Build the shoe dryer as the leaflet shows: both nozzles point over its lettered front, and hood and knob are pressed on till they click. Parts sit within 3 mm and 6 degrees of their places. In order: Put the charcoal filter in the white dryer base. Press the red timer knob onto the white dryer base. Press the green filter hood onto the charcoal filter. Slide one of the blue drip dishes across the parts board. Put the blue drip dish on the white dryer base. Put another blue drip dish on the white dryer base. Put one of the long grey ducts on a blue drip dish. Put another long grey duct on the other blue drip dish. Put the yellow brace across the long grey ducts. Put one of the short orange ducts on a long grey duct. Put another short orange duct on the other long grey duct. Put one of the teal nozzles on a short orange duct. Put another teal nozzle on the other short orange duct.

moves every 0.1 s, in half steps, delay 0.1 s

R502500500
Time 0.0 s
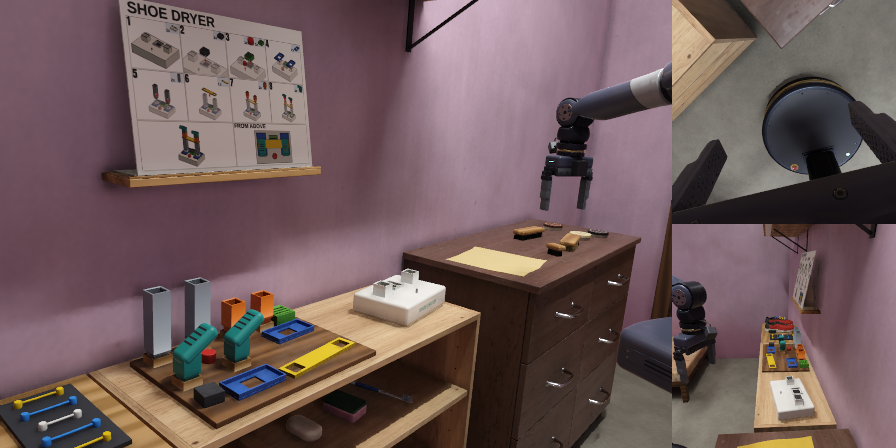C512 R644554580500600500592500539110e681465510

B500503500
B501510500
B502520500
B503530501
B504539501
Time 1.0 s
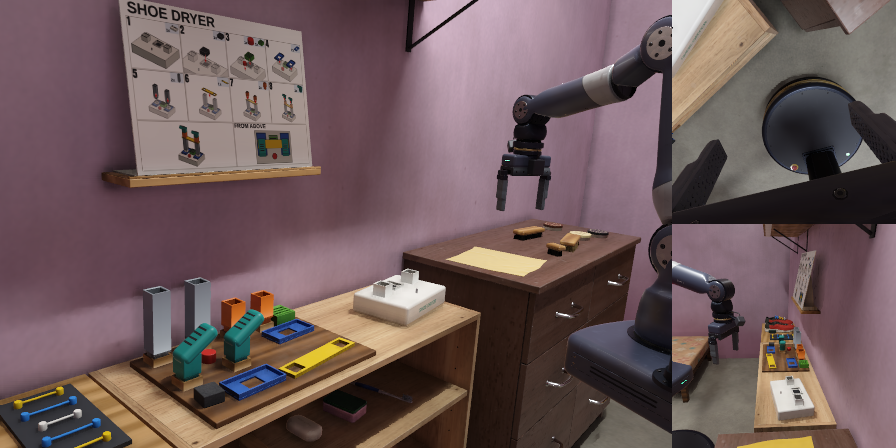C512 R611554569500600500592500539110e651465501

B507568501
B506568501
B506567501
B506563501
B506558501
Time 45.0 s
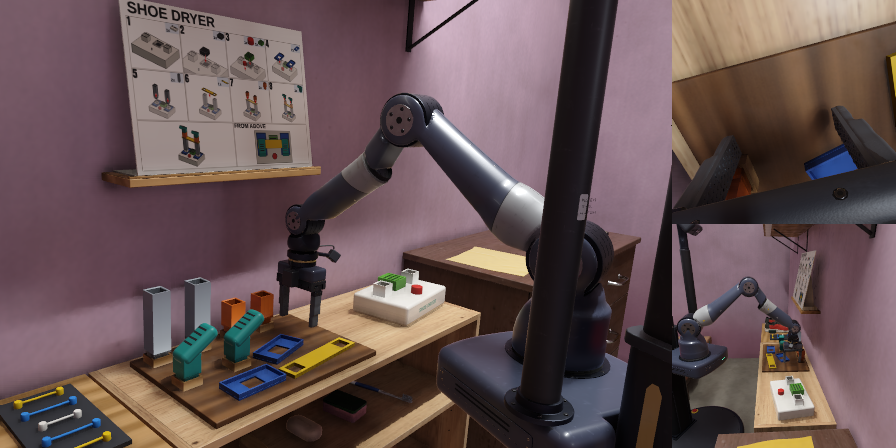C512 R484619540496600494576499435083e537503506

R503498492
hold
R502498498500500502500
hold
hold
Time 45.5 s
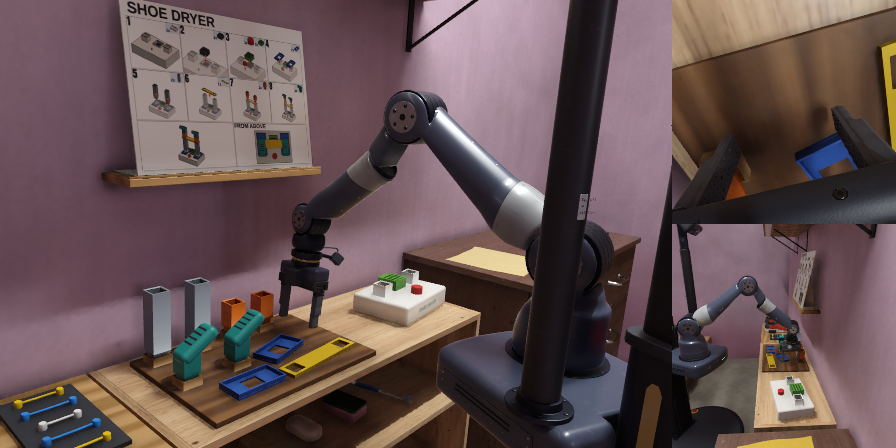C512 R484619537491599490576500435083e538502506

R501488492500498498500
R503476482502492498500
R501470462508484495500
R496470446510478493500
R488482443510476493500
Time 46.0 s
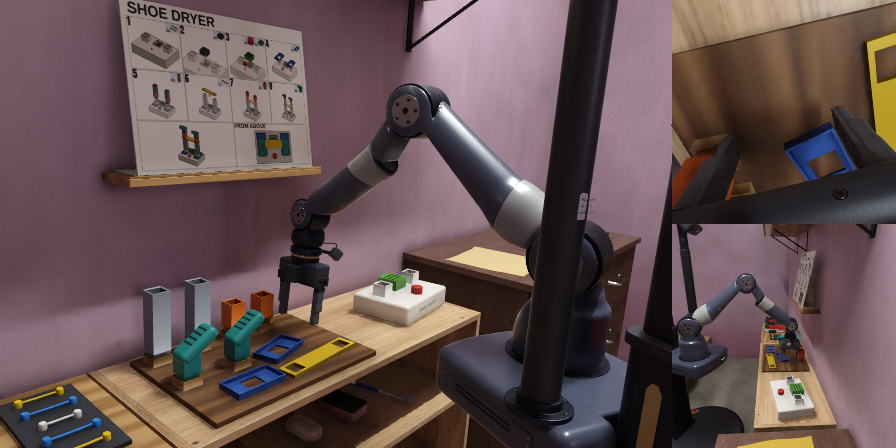C512 R484615533493599492580500440083e539498502

R484498447510478493500
R485516459508482495500
R490532473506484498500
R497542488504490498500
R502546496
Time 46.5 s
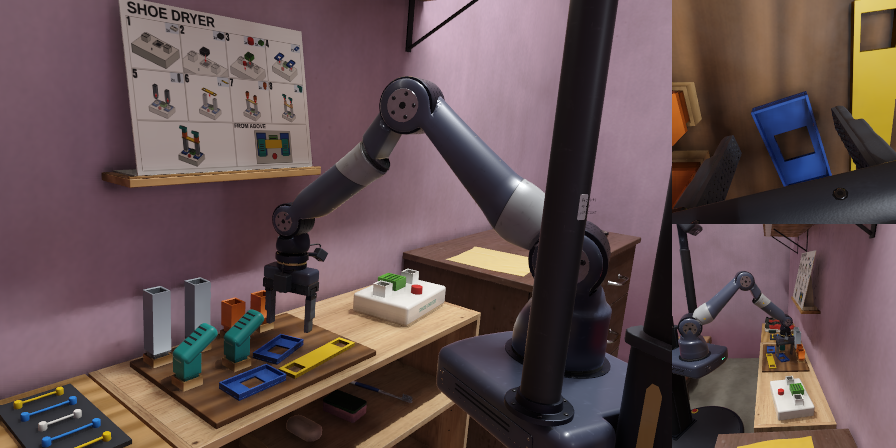C512 R481617521499600499590500456083e534498494

R502536500
R502524500
R502510500
R502502500
hold
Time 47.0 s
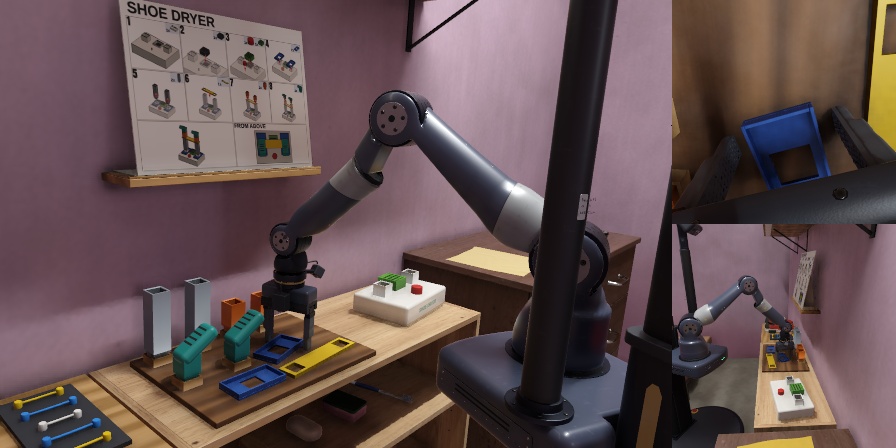C512 R480625521500600499591500458083e530503495

hold
R502498500500500500460
R502498500500500500460
R502498500500500500460
R502498500500500502460
R502498500500500502460
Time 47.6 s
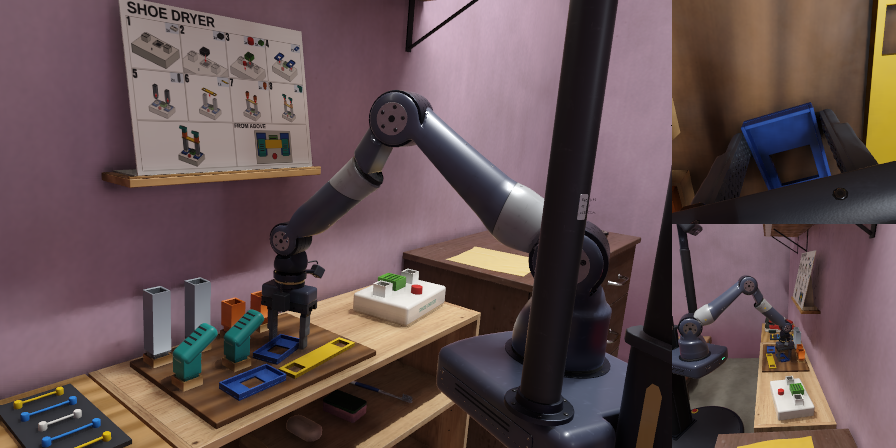C512 R480625521500600499591500458059e530503495

R502498500500500500490
R502498500500500500490
R502498498500500500490
hold
hold
R502490500
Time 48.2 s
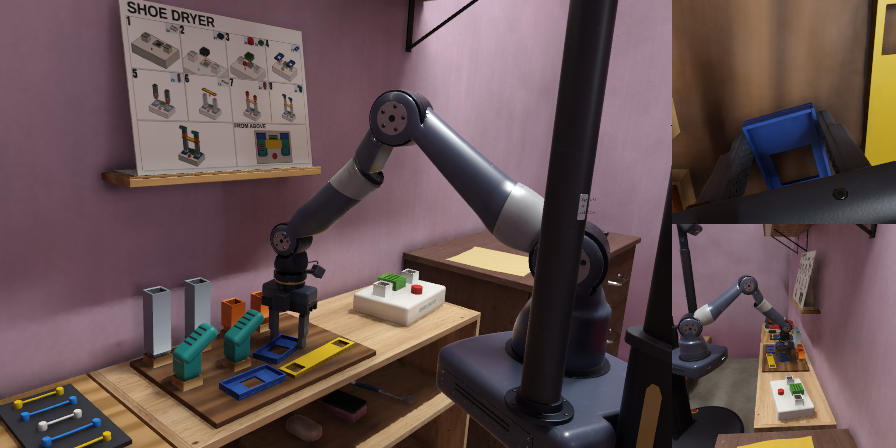C512 R481625521500600499591500458057e530503495

R502476500
R504468504500506500500
R511470511500514500500
R515478515500516500500
R517484513500512500500
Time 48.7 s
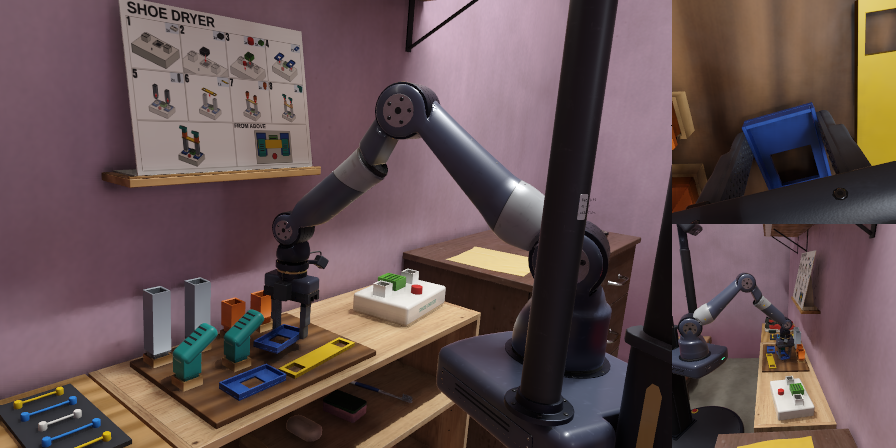C512 R482619522500600500588500452057e533499495

R511490507500508500500
R506494504
hold
hold
hold
R511494509500506500500
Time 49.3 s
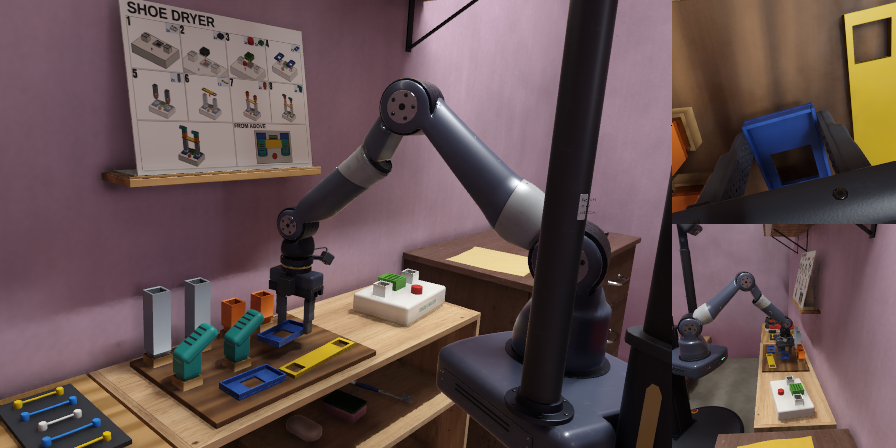C512 R484618524500600499585500448057e535498495

R522486523500512500500
R537478540500522500500
R552474553502530500500
R562470564502534500500
R566474564500536500500
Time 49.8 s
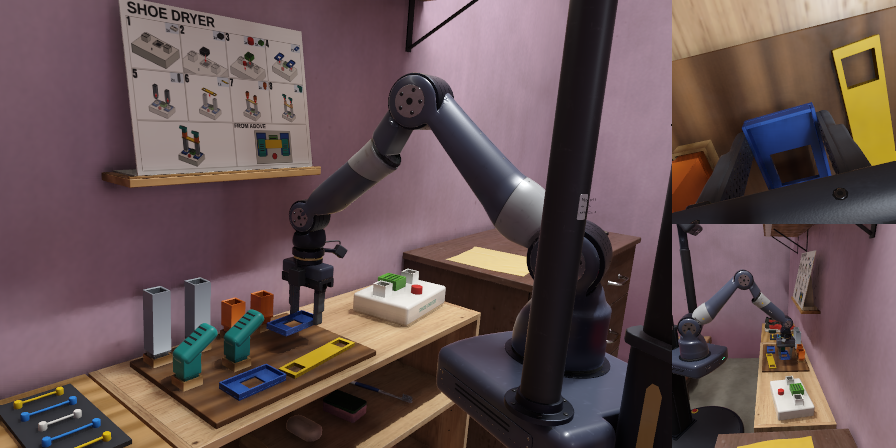C512 R491614532500600500576500435057e540494499

R568474566500538500500
R572476565500538500500
R571476567500538500500
R569480570500538500500
R567482570502538500500
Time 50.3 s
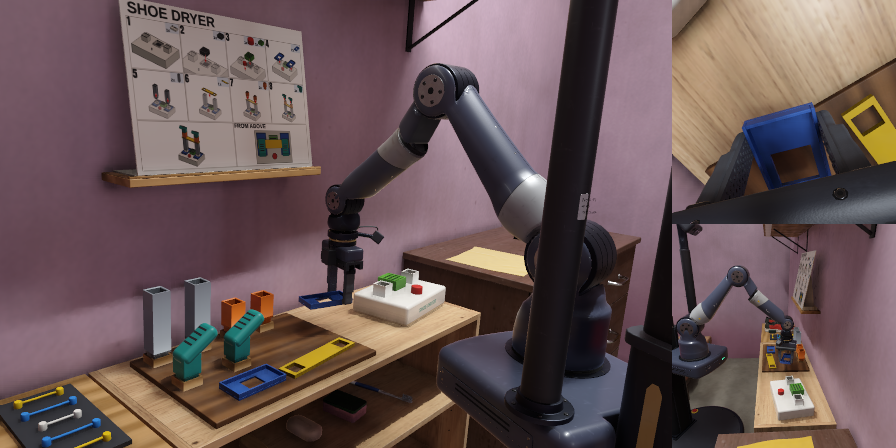C512 R509607550500600499549500413057e552490507

R569482570502538500500
R566486566500538500500
R566488566500538500500
R566490566500538498500
R569490568500536498500
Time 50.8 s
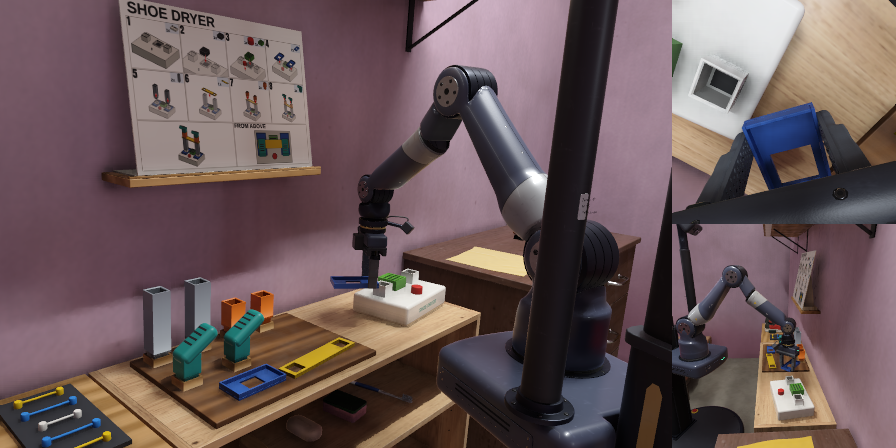C512 R527604569499600500514500401057e562490515

R569492570502536500500
R569492570502538500500
R569492570500538500500
R571494571500538500500
R571496569502538500500
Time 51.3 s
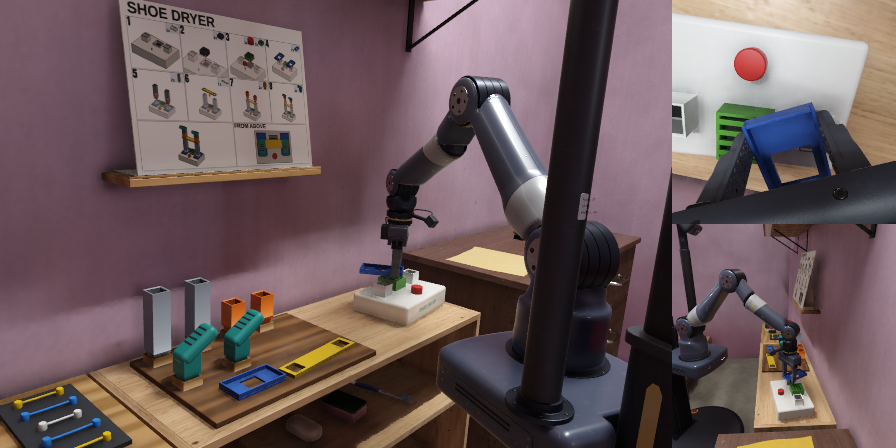C512 R546601588500600500479500402057e572494524

R571498567502538500500
R560500556500534500500
R547502543500528500500
R532502528502522500500
R517504513502514500500
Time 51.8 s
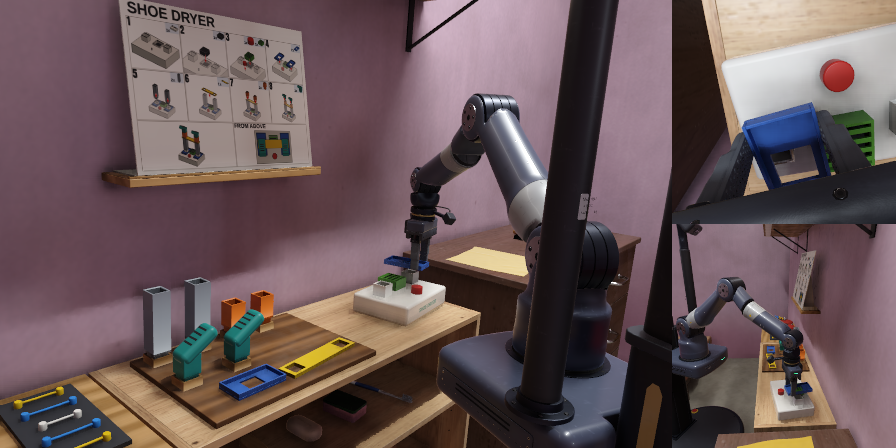C512 R563602604500600499448499414057e580501533

R506508504
R502510500
R500506498500500500500
hold
hold
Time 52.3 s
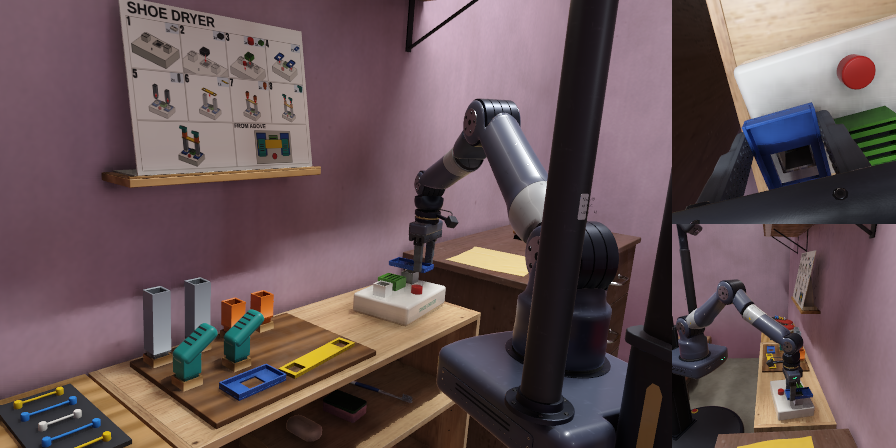C512 R565604606500600500443500418057e581503534

hold
hold
hold
R500498498
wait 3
R504508498499500512500
R506516500497500522500
R508518499497502518500
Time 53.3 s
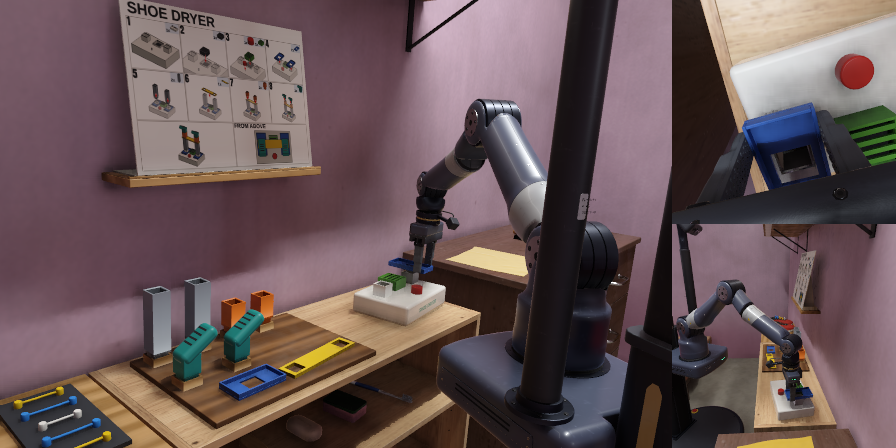C512 R565605606494600499443496418057e582503534

R502514498499500508500
R492508497
R488502495500500500500
R490500497501500490500
R494498496503500482500
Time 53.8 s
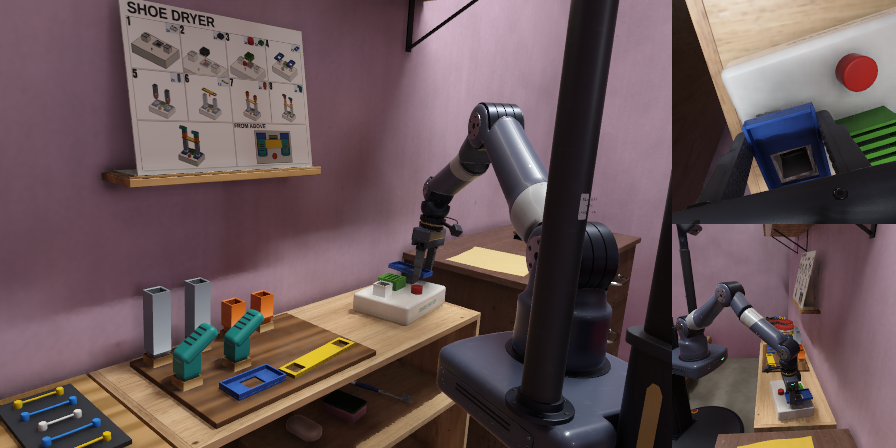C512 R564608606490599499443493418057e584505536

R496500498503500486500
R500504498501500492500
R502514500
R502522500
R502524500
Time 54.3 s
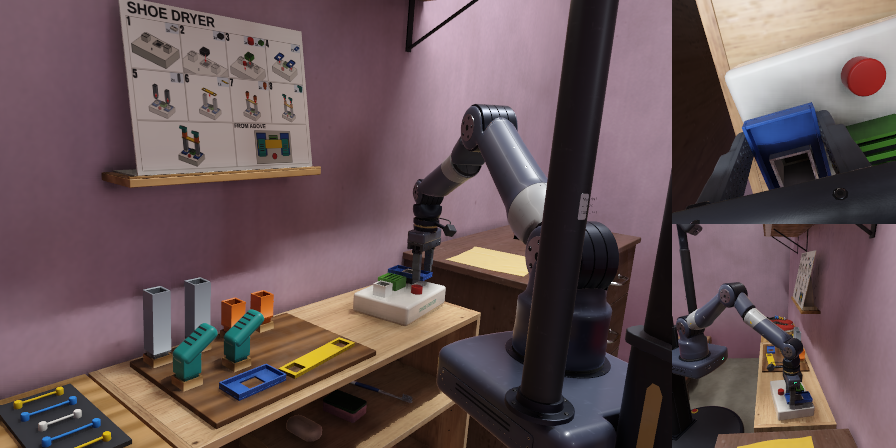C512 R564610606500600500443500418057e580506536

R500520500
R500516498
R500510498
R500506500
hold
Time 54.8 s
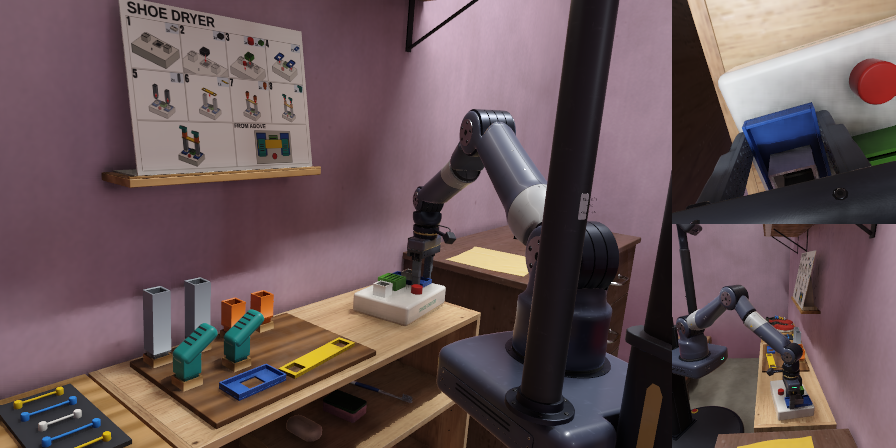C512 R564614606500600500443500418057e580508537

hold
R500506498500500500515
hold
hold
hold
R502502500
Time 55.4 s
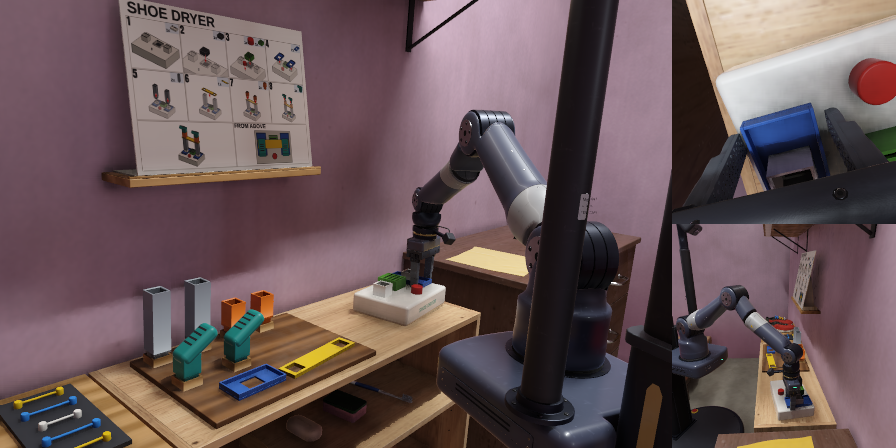C512 R564615606500600500443500418072e580509537

hold
R502494500
R502478500
R499466490500498500500
R496464474502492500500
R485470451500486500500
R469474430500480498500
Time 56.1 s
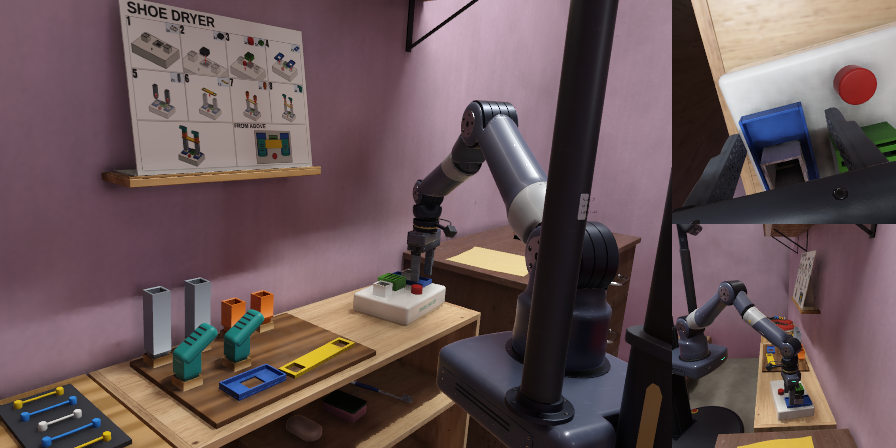C512 R563609602500600501446500416072e580504535

R456478415500476498500
R448484409500474500500
R446490409500472500500
R444494409500472500500
R442494408500472500500
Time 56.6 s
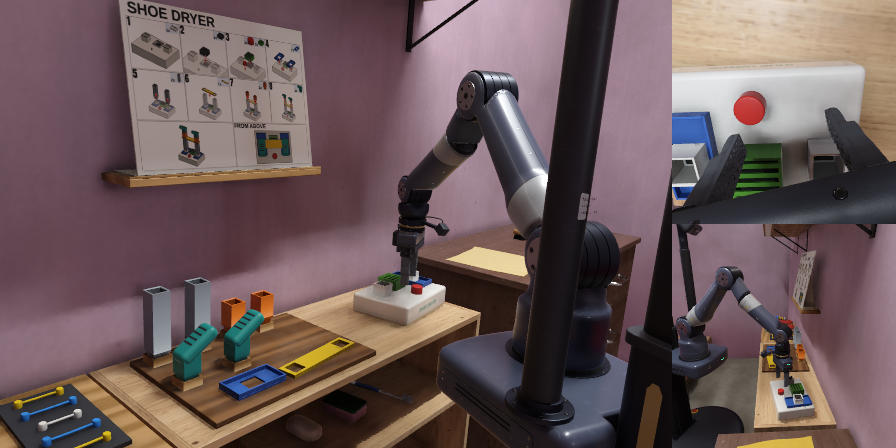C512 R550605580501600501467501406072e574491522

R438494408500470500500
R438496410498470500500
R440500410498470502500
R444504411498470502500
R442504414500468500500
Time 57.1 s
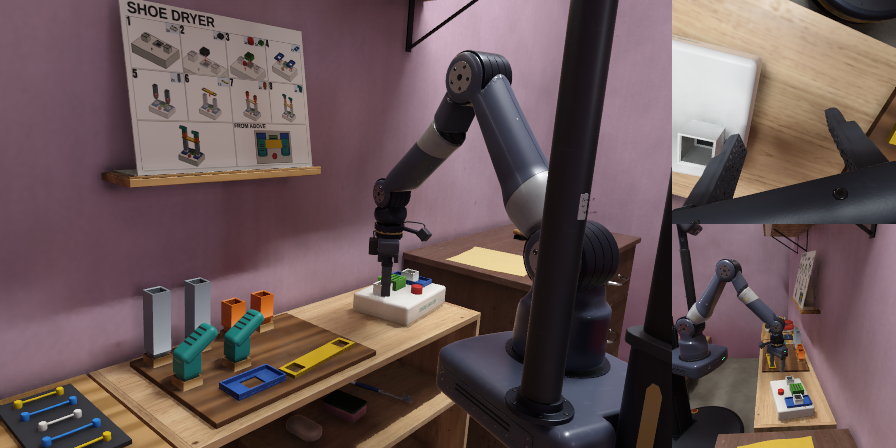C512 R533604555500600501495501400072e566483509

R440508412500468500500
R438510412498468500500
R440512412498468500500
R440514410498466502500
R444512409498468502500
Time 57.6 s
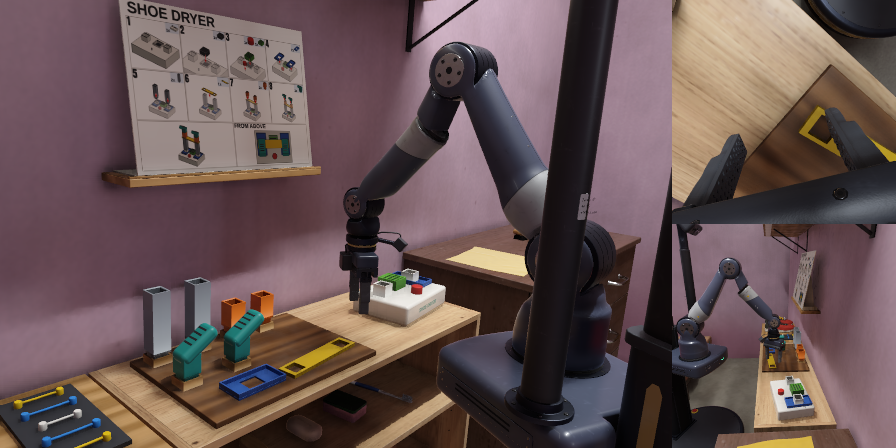C512 R516607531501600501525501403072e556482498

R442512412498470500500
R440512412498468500500
R442510414500470502500
R440510412500472502500
R436510410498472500500
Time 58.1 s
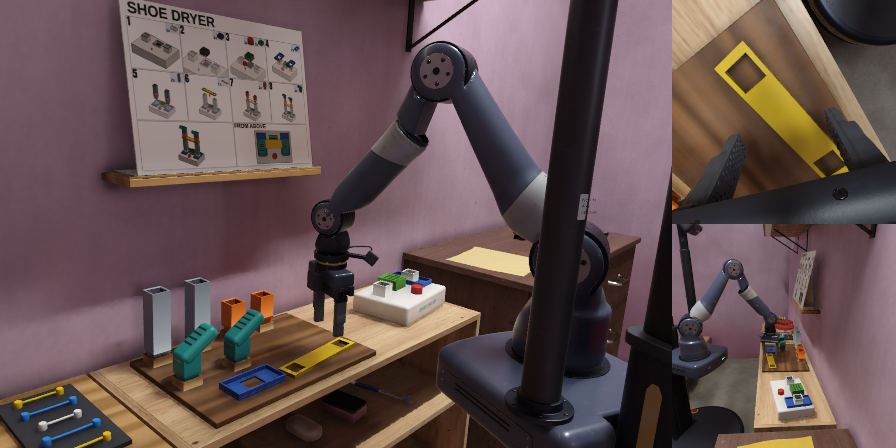C512 R500611507500600501552501415072e546483487

R436510414498474500500
R438510414498474502500
R447510421498476502500
R458508435498482500500
R469504450500488500500
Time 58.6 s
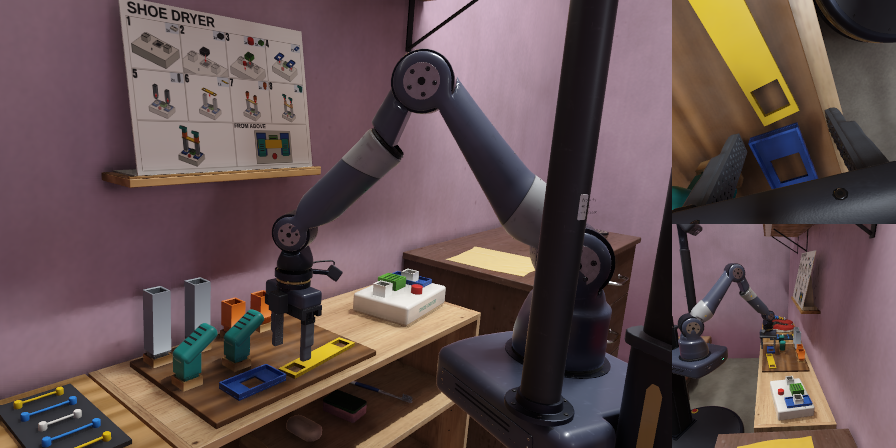C512 R484614485500600500571500429072e536488475

R480502467500494502500
R489500483
R498500494
hold
hold
hold
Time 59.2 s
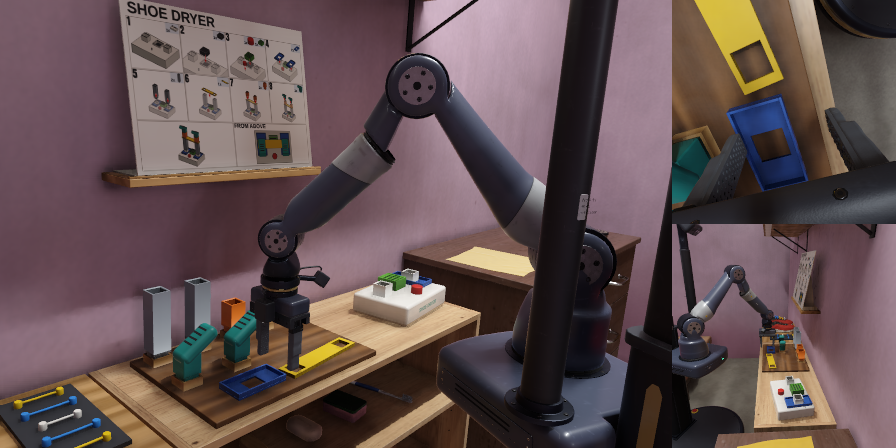C512 R479614479500600500574500432072e533490470

hold
hold
R502500502
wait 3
R502510500500498500460
R504522500500498500460
R504534500500500500461
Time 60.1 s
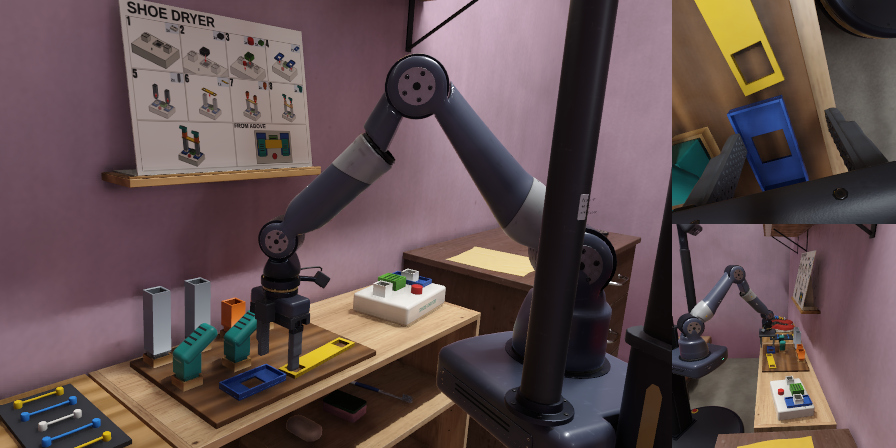C512 R479615479500600500574500433068e532491470

R504540500
R502532500
R502518500
R502508500
hold
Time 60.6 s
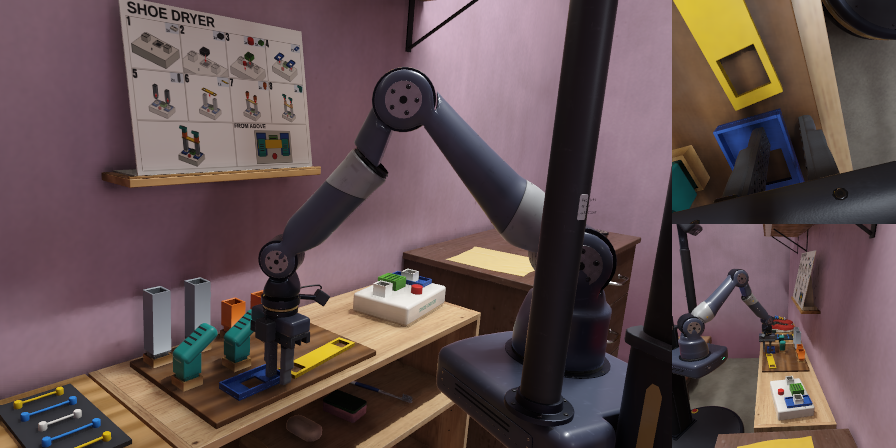C512 R480624479500600500574500433029e528496471

hold
hold
R502498500500500500471
hold
hold
R500498500
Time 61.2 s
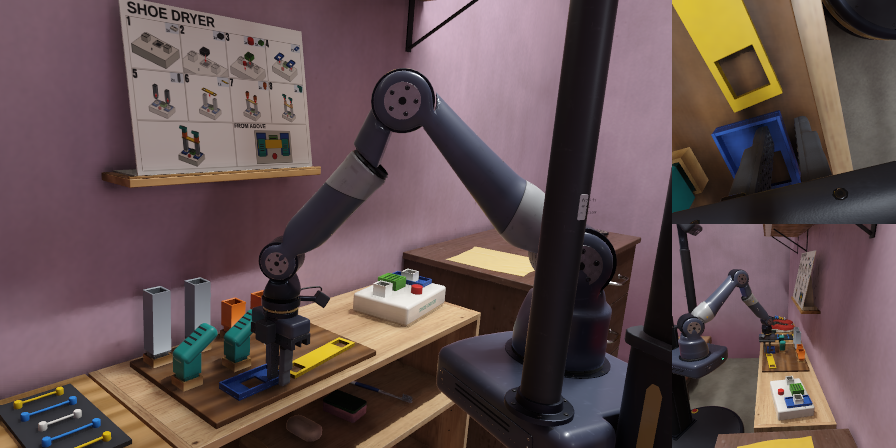C512 R480624479500600500574500433017e528496471

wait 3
R502498500
hold
hold
R502492500
R500480500
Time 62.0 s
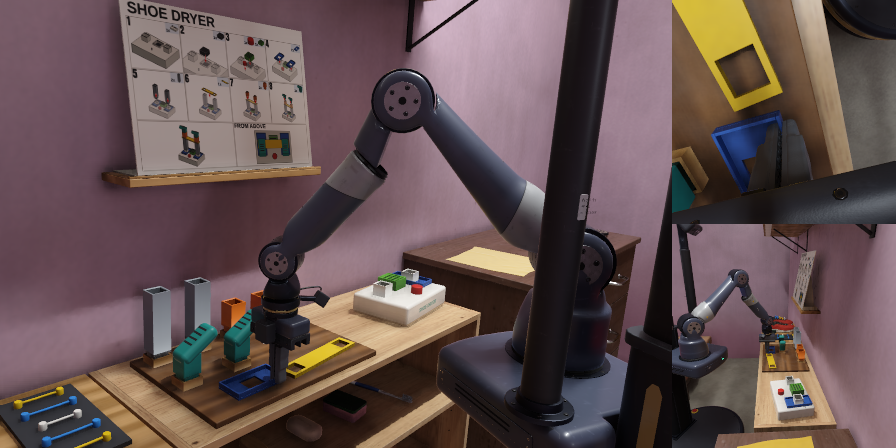C512 R480624479500600500574500433002e528496471

R502468502500502500500
R508460505500508502500
R511462507498510502500
R510474505498506500500
R506486506500504500500
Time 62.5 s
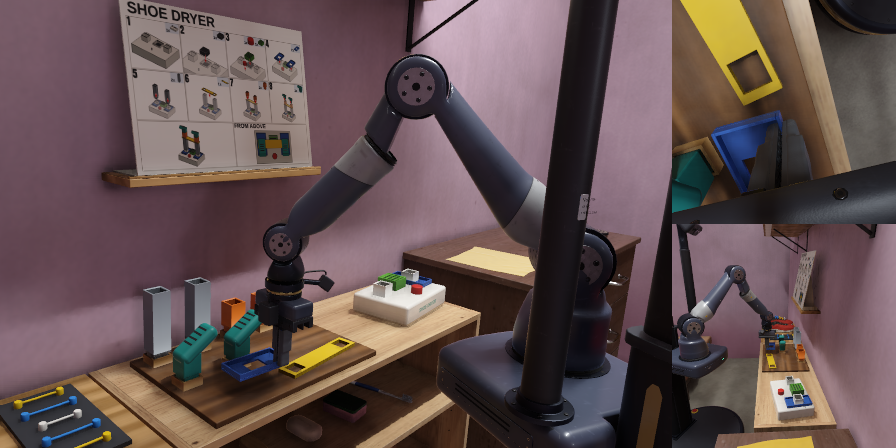C512 R481616480499600500570501429002e533491471

R504492504
hold
hold
hold
R510486505500504502500
R519470513500510502500
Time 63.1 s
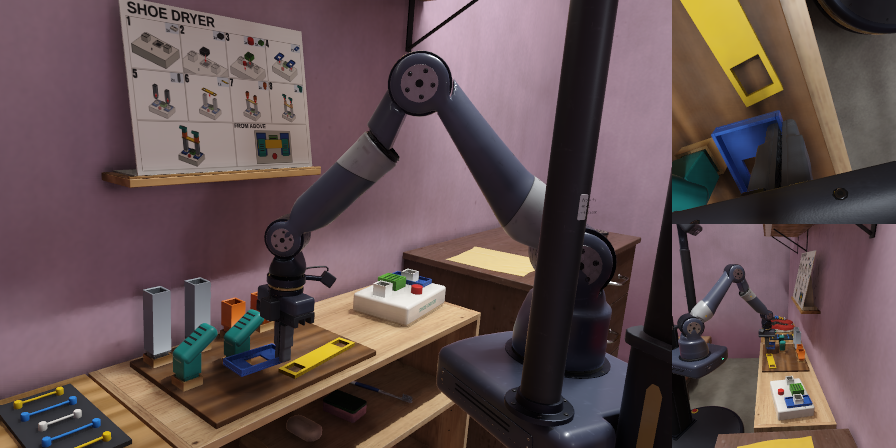C512 R481615480499600500570501428002e534489471

R534454524498518502500
R548444535498524502500
R557440548500530504500
R562440560500534504500
R563454568498534500500
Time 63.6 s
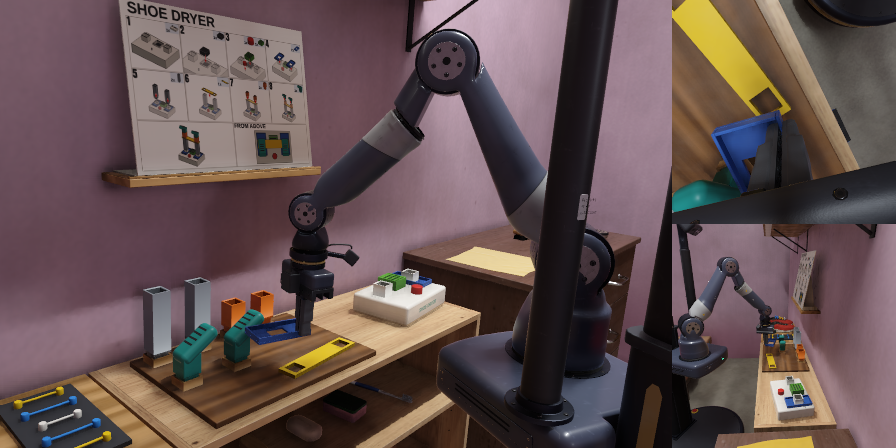C512 R491602488496600500555502416002e547479474

R561468576498536498500
R554482583500538498500
R548488587500536498500
R548494587500536498500
R548500591500538498500
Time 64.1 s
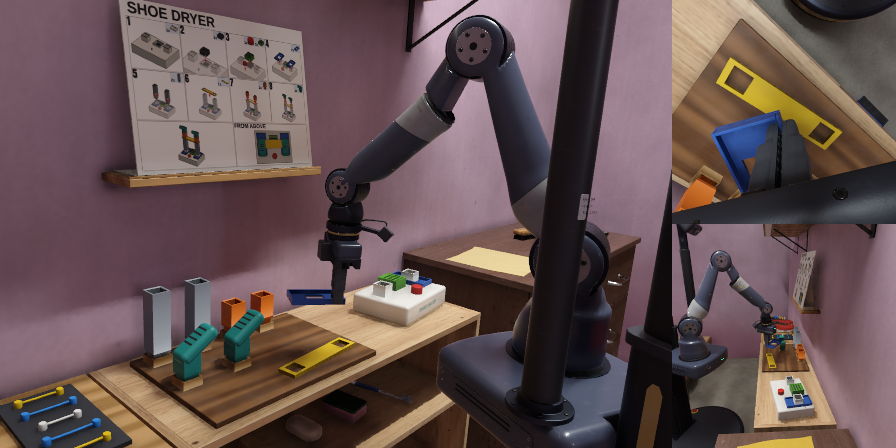C512 R506594509496600499524500403002e559474481

R548506591500538496500
R548506591500536496500
R550506593500536498500
R552508597502536498500
R552510595502534498500
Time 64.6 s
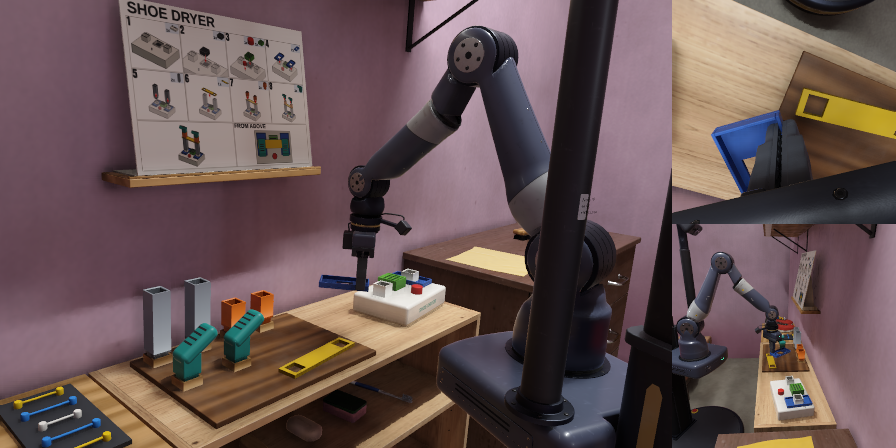C512 R520596534498600499489499401002e563476494

R552510593502534498500
R552512595500536498500
R548512589500534498500
R543512581502530500500
R534512564502526500500
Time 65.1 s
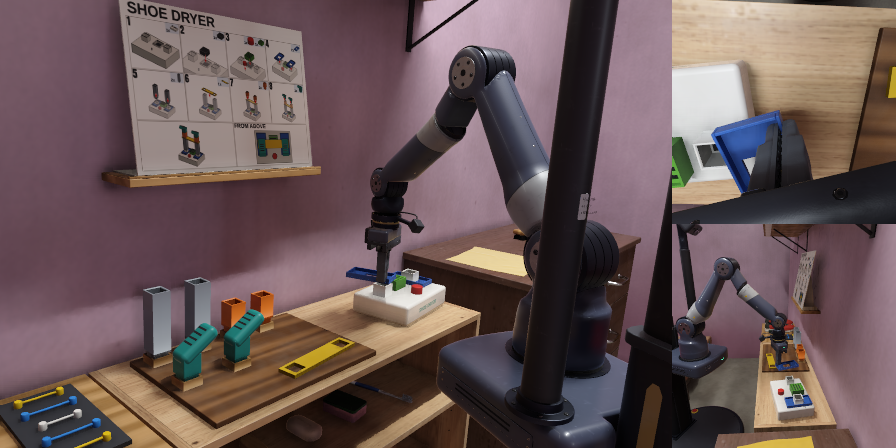C512 R533599559500600499457499410002e567482508

R521510541502520498500
R512510523502514498500
R505510508
R504512502500502502500
hold
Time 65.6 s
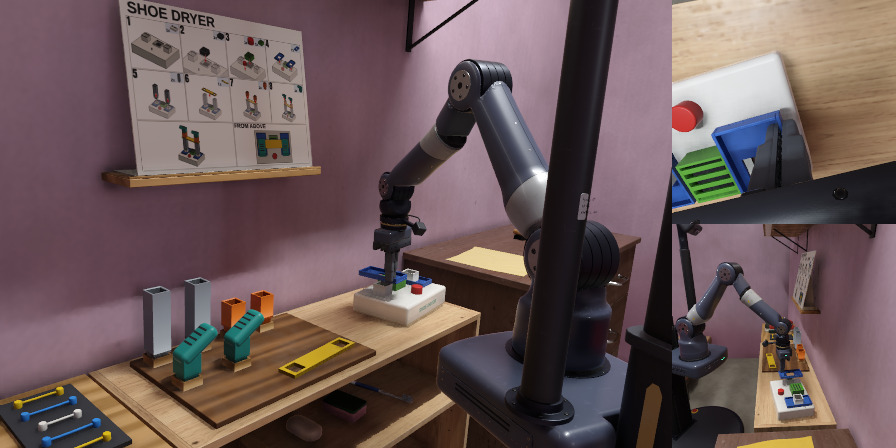C512 R539602570501600500443500418002e568487515

hold
R500498498
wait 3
R502498498
R502498496
hold
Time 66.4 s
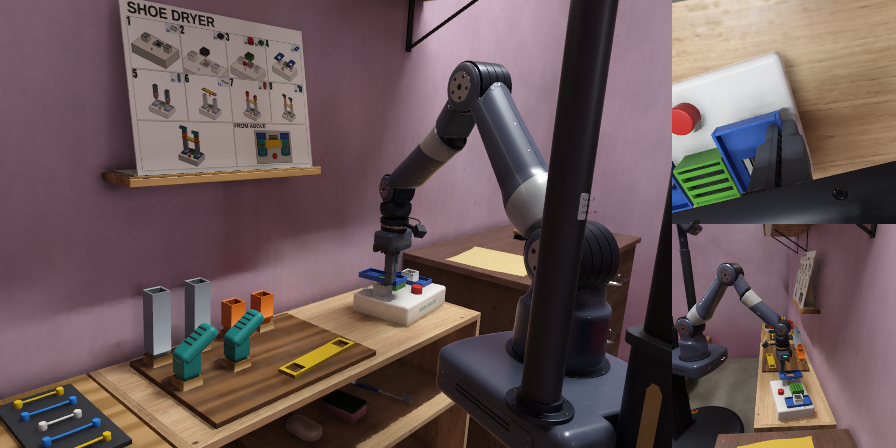C512 R539603570500600500443500418002e568487515

hold
hold
R506504500499502510500
R510512499495502520500
R510514499497500518500
R504512498499500508500
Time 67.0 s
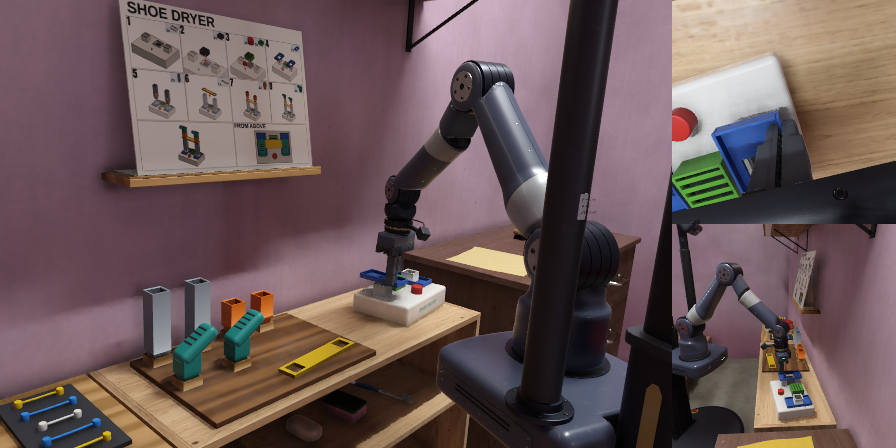C512 R540605570493600498442494418002e571487516

R494506496
R488502497
R490502499501500490500
R496502498503498482500
R498504498503498486500
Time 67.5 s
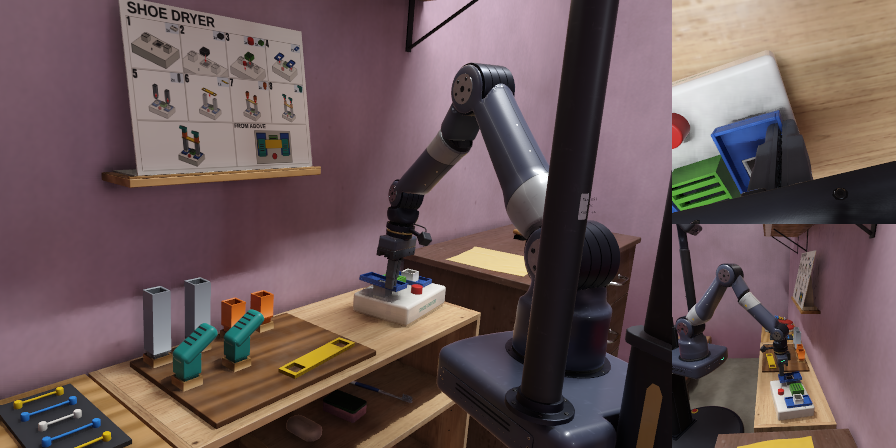C512 R539607569492600498442494419002e570488517

R502506498502498494500
R504514500
R504522500500500498500
R502522500
R502520498
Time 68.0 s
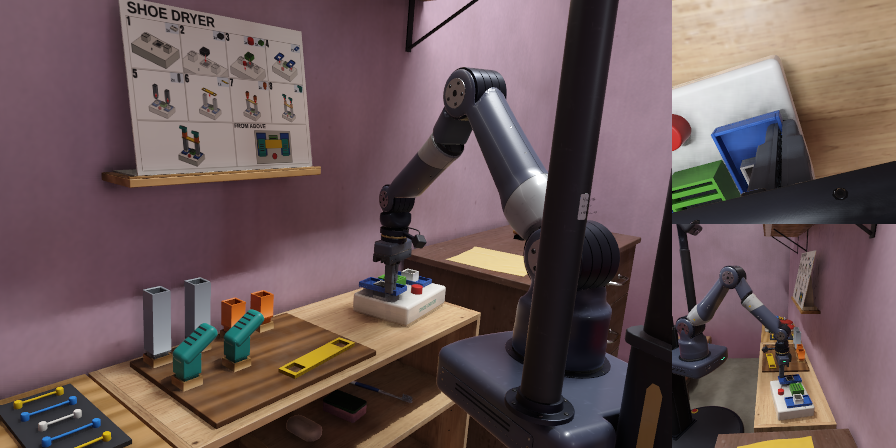C512 R539610569500600499442500418002e567490518

R502516498
R502512500
hold
hold
R502504498500500500540
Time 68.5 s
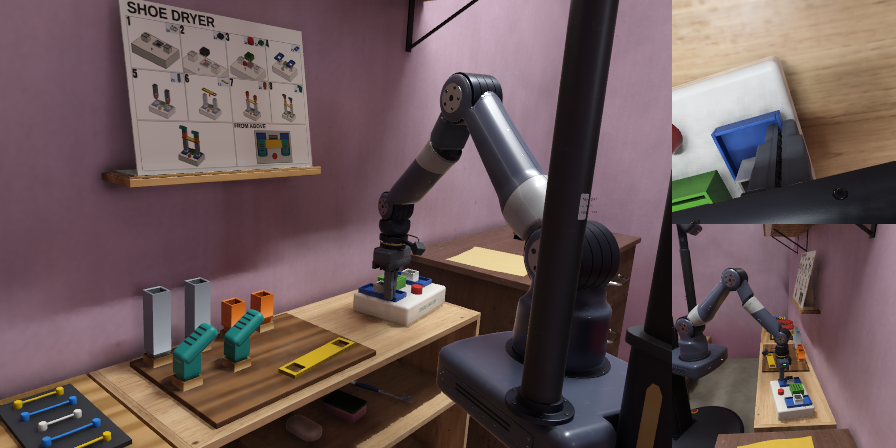C512 R539614569500600500442500418002e566492519

R502504498500500500540
R502502500500500500540
R504502502500500500540
R502502500500500500538
hold
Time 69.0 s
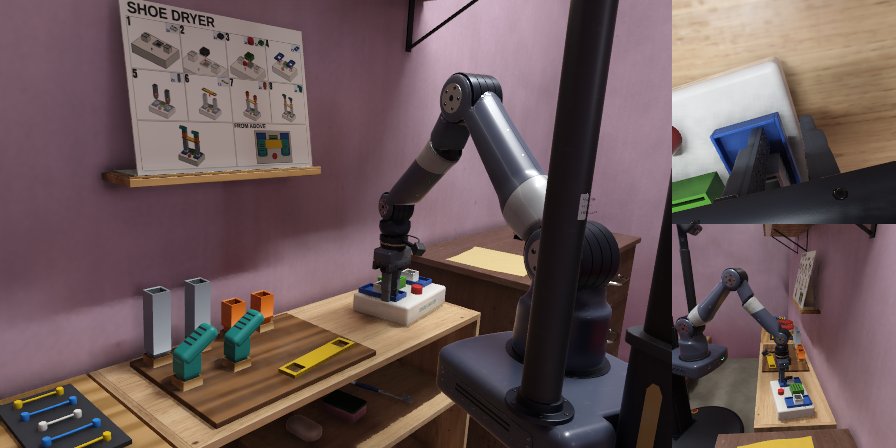C512 R539614569500600500442500418034e566492519

hold
hold
hold
hold
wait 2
R502492500
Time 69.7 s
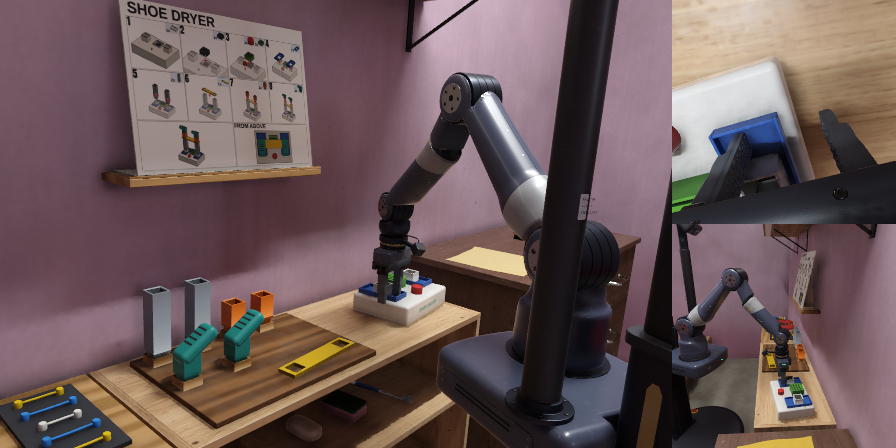C512 R539614569500600500442500418063e566492519

R502476500
R502460496500494498500
R501454490498484496500
R495458482498474494500
R484464477497466492500
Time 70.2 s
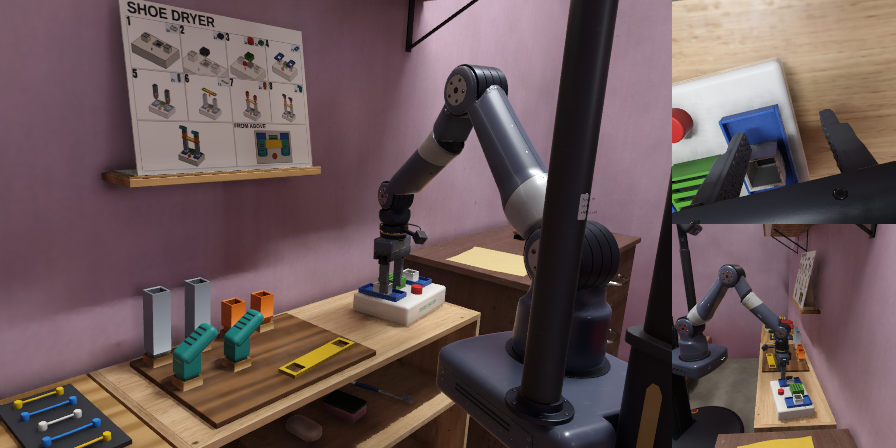C512 R539606568502600499449500414063e567489516

R476472474497464492500
R472480472498464494500
R470486472498464494500
R468490472498462494500
R464492470498462494500
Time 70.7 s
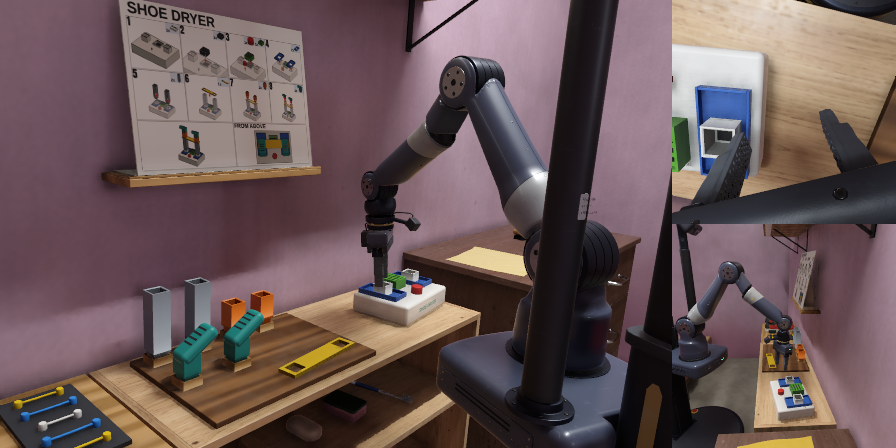C512 R532600561509600499481501402063e563486510

R462492468498464494500
R460492469500464494500
R462494472500464494500
R460494473500462494500
R462494472502464496500
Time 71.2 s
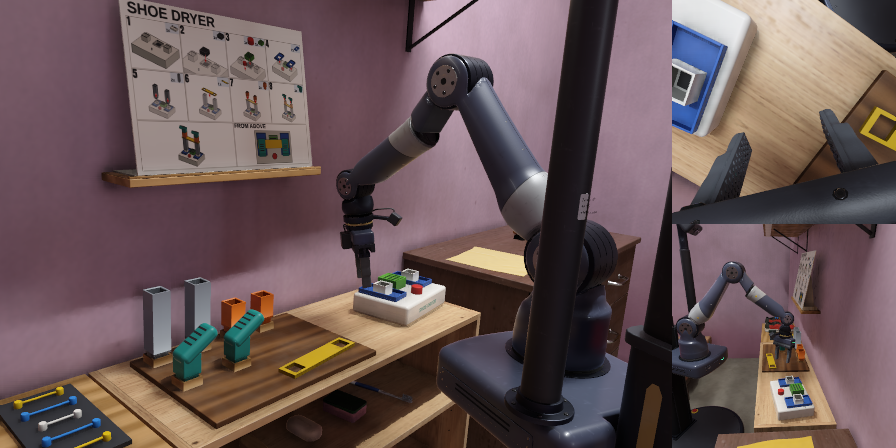C512 R521599553515599502516500401063e557486505

R462494470502464496500
R460494473502464496500
R460496475502464496500
R460498473502462496500
R462498472502462496500
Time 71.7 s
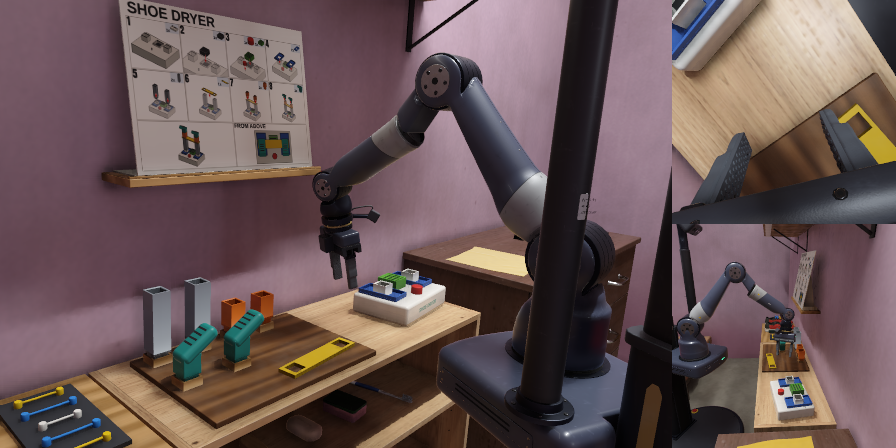C512 R509598546518598510549500413063e551486500

R460496475502464496500
R469496480502472496500
hold
hold
hold
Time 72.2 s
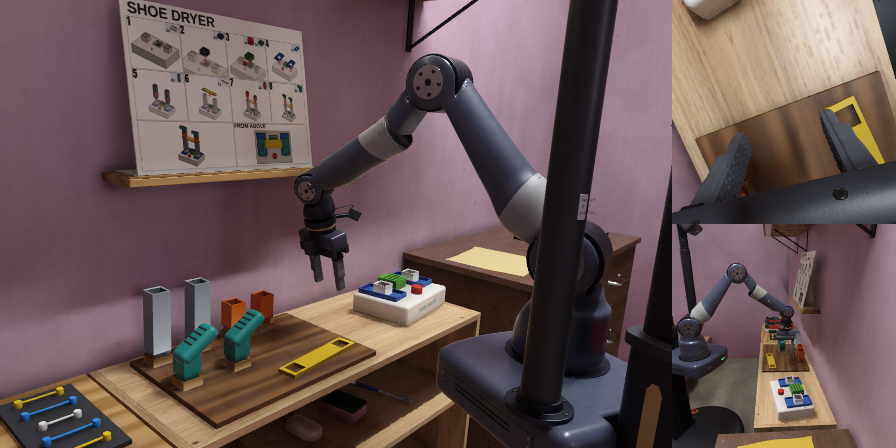C512 R502597541518597515568499426063e546487495

hold
hold
R483498489502484500500
R466496478504468498500
R458496473506462498500
R458496477504464498500
